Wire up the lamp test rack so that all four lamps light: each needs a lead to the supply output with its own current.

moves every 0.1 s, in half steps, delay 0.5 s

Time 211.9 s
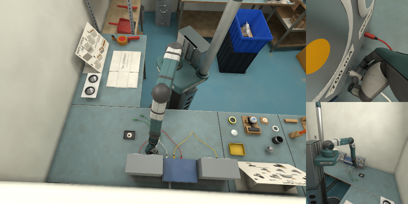C562 R505810297549572451418557501002t519534606i519556608m506546562e511673351

R497494491
R496492488
R497492483
R498494482
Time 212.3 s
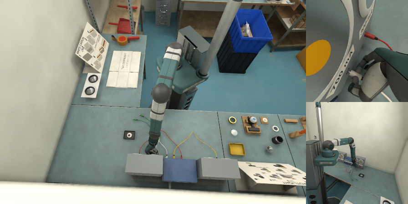C562 R505810297549572451418557501001t518534606i519556608m506546562e511673351

R499496480
R497496479
hold
hold
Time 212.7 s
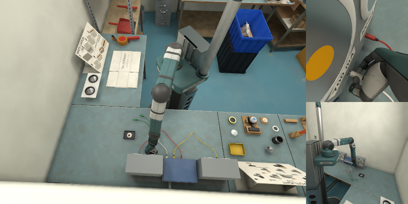C562 R504809296549572451418557501001t517535606i519556608m506546562e510672351

R498498484
hold
hold
R499498487
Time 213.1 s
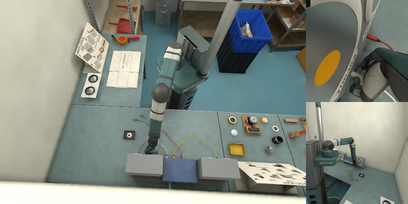C562 R504809295549572451418557501001t515535605i519556608m506546562e511673351

R500498493
R501498496
R502500497
R502500497
hold
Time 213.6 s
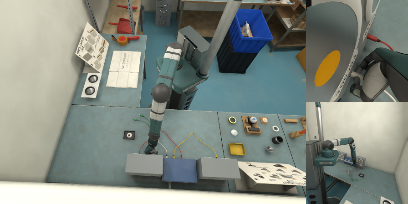C562 R504809295549572451418557501001t515535605i519556608m506546562e511673351

hold
R502498497
R503496499
R502496497500498500500
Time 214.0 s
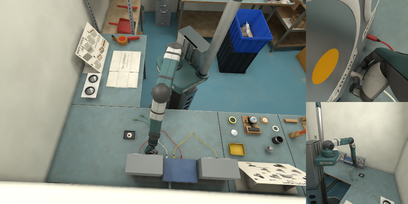C562 R504809295549572451418557501001t516535606i519556608m506546562e511673351

R501498491
R502498487
R501498484
R500496483
R500496483
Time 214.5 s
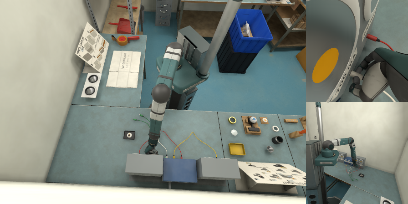C562 R504809295549572451418557501001t517535606i519556608m506546562e511672351

hold
hold
R500498493t502509496i502490495
R501498498t500502499i500498499
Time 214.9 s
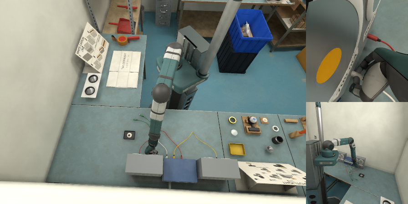C562 R504809295550572451418557501001t516535605i519556608m506546562e511673351

R501498498t500498500i500501500
Rt500496500i500503500
Rt499492500i499508499m500499502
R499498502500500500500t501493500i499509499m500498506
